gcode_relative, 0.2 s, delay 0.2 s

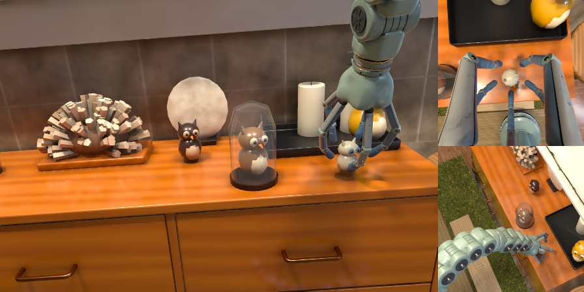R 509 -430 868, 27 -31 -91, -93 17 -33, 69, tips 0 -41 192, 39 -13 191, 24 33 191, -24 33 191, -39 -13 192. Camera 222 229 1152, 67 -65 -36, -72 -69 -7

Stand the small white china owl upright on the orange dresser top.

G91 G1 X-1.2 Y1.5 Z11.0 A0.0 B0.0 C0.0 S71.8
